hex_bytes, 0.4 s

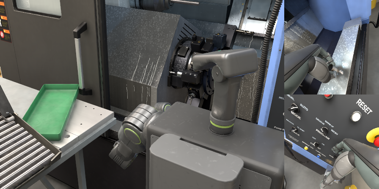R 672 464 762, 0 100 0, 55 0 84, 114, tips 18 -13 147, 25 124 148, 5 125 149, -15 125 145, -33 123 122. L 221 1022 1427, 0 100 0, -98 0 -20, 17, tips 18 -34 148, 25 -70 149, 4 -68 150, -15 -64 145, -33 -65 130. Camera 1754, 0 45 89, 100 0 0

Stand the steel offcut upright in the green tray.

8008008008008008000008008008008008008008008008008008008008008008008097F6756804821877FAA800800800800800800800800800800800800800800800
